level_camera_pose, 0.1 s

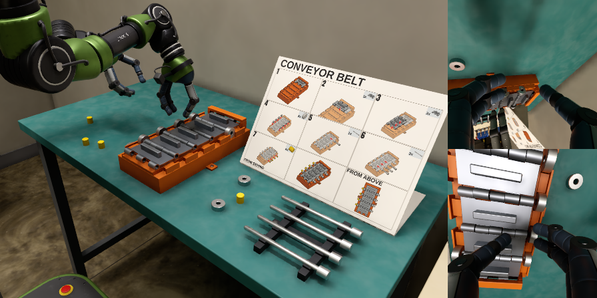R -125 417 942, -4 100 3, -89 -5 46, 29, tips 0 -24 146, 12 22 146, -12 23 147. L -271 394 1082, 61 79 -2, 46 -33 82, 45, tips 0 32 145, 12 -30 147, -12 -31 146. Base. Camera 1379, 0 50 87, 100 0 0
R469604486496600503411495546029t500500500i500500500m500500500 L432599520561579498546467582045t500500500i500500500m500500500 B500500500

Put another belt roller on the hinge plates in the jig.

R448606487496600501406496533036t500496500i500504500m500504500 L432599520561579498546467582046
